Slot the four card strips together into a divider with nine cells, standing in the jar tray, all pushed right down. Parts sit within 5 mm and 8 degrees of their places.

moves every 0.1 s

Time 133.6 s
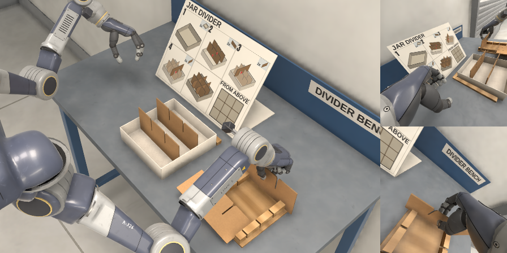C545 R554744446500600500577500563018t515530624i524563625m507563625r490540566l478540560e485721375 L449725551516589458402511486041t515481624i521425625m504425625r488424622l473422609e386718510

R499499500
hold
Rt500504500i500495500m500496500
Rt500505500
Ri500494500m500495500
Rt500504500i499494500m500495500
Rt500504500i499494500m500495500
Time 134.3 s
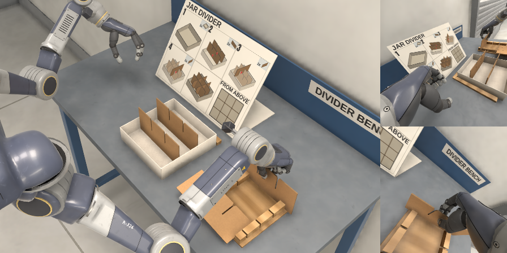C545 R554744446500600500577500563007t515535624i524557626m507558625r490540566l478540560e485721375 L449725551516589458402511486041t515481624i521425625m504425625r488424622l473422609e386718510

Rt500504500i500494500m500495500
Rt500504500i500495499m500495500
Rt500500499i500498499m499500500
Rt500505498i499497498m499499499r500501499l500500499
Rt501509497i499496498m499498498r500500497l500500497
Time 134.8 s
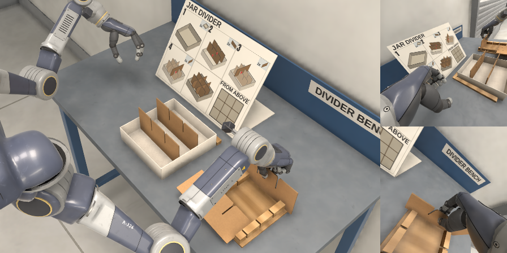C545 R554744446500600500577500563001t515537624i524553625m506554625r490540566l478540559e485721375 L449725551516589458402511486041t515481624i521425625m504425625r488424622l473422609e386718510

Rl501500497
Rr500500497
Rr500500497l501501498
Ri498495499r500500497l500500498
Rr500500497l500500498
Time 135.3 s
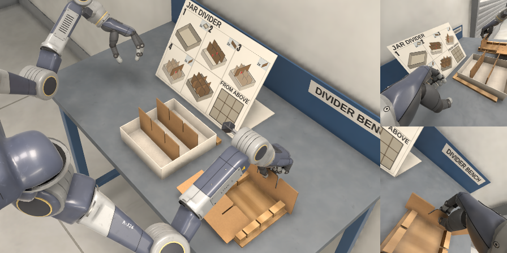C545 R554744446500600500577500563000t515539624i524553626m506553625r490540562l479540555e485721375 L449725551516589458402511486041t515481624i521425625m504425625r488424622l473422609e386718510

Rt501507498r500500497l500500498
hold
Ri499495498r500501497l500501498
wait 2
Rr499501499l500501498 Lt500504501i500495501m500498500r500501500
Lt499513502i501485502m500490502r500514494l501506500
Lt500522501i502479501m501479502r502532475l504525491
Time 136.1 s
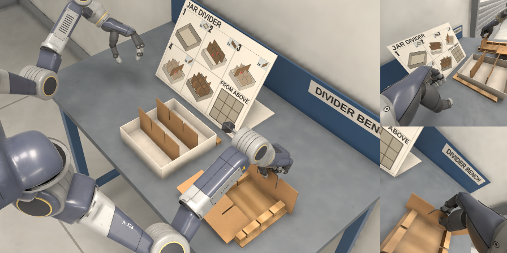C545 R554744446500600500577500563000t515539624i524552626m506553625r490541557l478542551e485721375 L449725551516589458402511486050t515486625i521419627m504422626r488428621l473423609e386718510

Rr500502499 Lt500525499i503475498m502474500r502534455l507539470
Lt500519497m502478498r503520453l505531456
Lr501506473l503514464
Li500497499r500500491l500502481
Lm500499500r500500498l501500495
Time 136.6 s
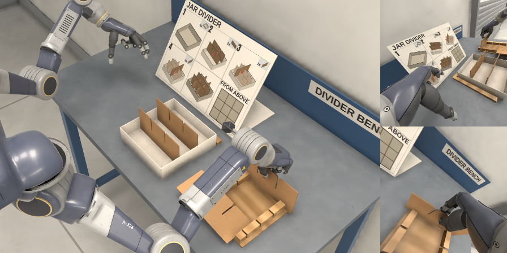C545 R554744446500600500577500563000t515539624i524552626m506553625r490543556l478542551e485721375 L449725551516589458402511486096t515512623i524395624m506394625r490461570l478462564e386718510

Lr500500498l501500498
Lr500500498l501500498
Lr500500498
hold
Lr500499499l500499499
Lr500499499
hold
Ll500500499
Ll500500499
hold
R499498499 L499499499t500488501i500510501m500507500
R499494499 L499498497499499500500t500483501i500515501m500512500
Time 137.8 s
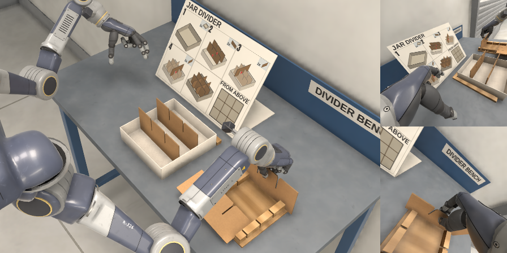C545 R554744446500600500577500563000t515539624i524552626m506553625r490543556l478542551e485721375 L449725551516589458402511486093t515506624i524400625m506397625r490460566l479461560e386718510

R500488499 L500496495497498499500t500484501i500514501m500512500
R500481499 L501495493495498499500t500487500i500512500m500512500
R499476499 L501494491493497499500t500486500i500512500m500512500
R499472500 L501493490493497499500t500487500i500511500m500512500
R499472500501500501500 L501493489493497498500t500488500i500512500m500512500
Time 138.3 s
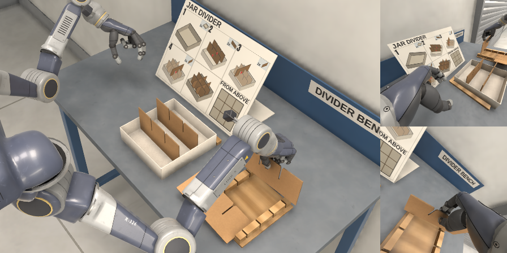C545 R554732446500600500577500563000t515539624i524552626m506554625r490543556l478542551e488717375 L450722546519584449403510480051t515484624i524420626m506417625r490460566l479461560e387719509

R497476499502500503500 L502493489492496498500t500490500i500512500m500512500
R494480498503499504500 L502492489492496499500i500506500m500512500
R492484498505499505500e504495497 L502492489492497499500t500498500i500505500m500505500
R492487497507499505500 L501492489492497498500t500498500m500505500
R491489496508499506500 L501492490492496498500t501495499i500505499m500502499r500500499
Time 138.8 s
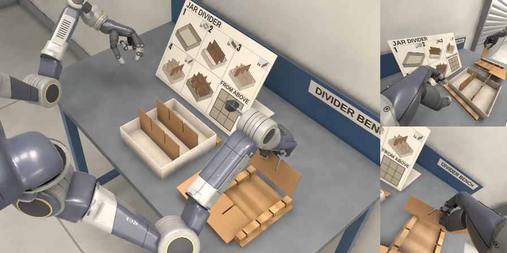C545 R550723445492599510576500565000t515539624i524552626m506554625r490543556l478542551e491713374 L452718540526575439405510472031t515476624i524431626m506429625r490460566l479461560e388722506

R491489497508499507500 L502492489492496499500t501500500i500501500m500502500
R491490497507499507500 L503493489492496499500t501500500m500501500
R491490497507499507500 L503493490492496499500t500502500
R491490497508499507500 L502493490492497499500
R491491497508498507500 L502492489492497498500
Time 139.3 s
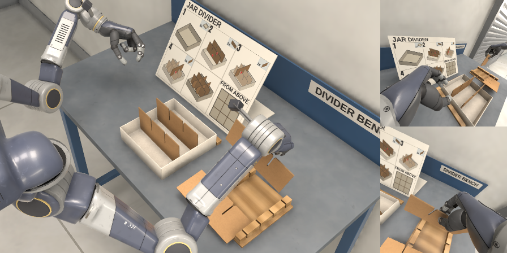C545 R546718445479595523575501566000t515539624i524552626m506554625r490543556l478542551e490714373 L454714534531565430407506464029t515475624i524431626m506431625r490460566l479461559e389724502

R491491497507498507500 L501492488492496498500
R491490497507499507500 L501492488493496499500
R490491497507499507500 L502492489492497499500
R491492497508499507500 L502492490492497498500
R491494498508500507500 L502493489492496498500
